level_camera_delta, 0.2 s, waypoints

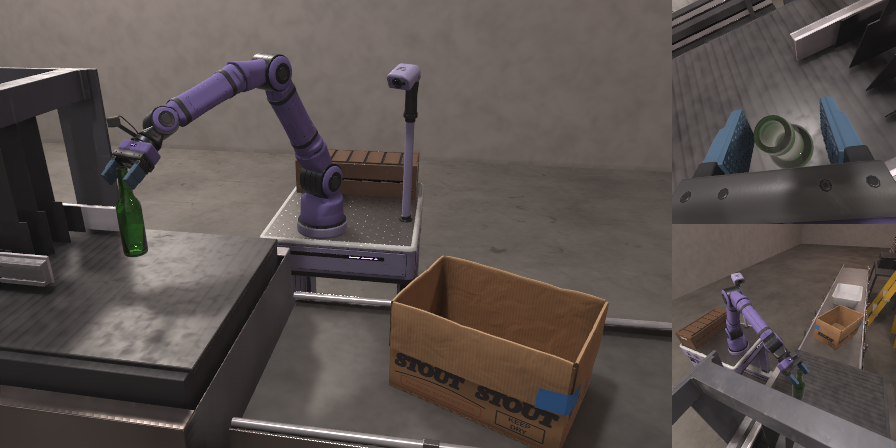R -529 451 1290, -39 54 -75, -88 1 47, 64. Camera 654, 0 41 91, 100 1 0

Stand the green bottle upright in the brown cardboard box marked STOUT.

R497501496500500500500
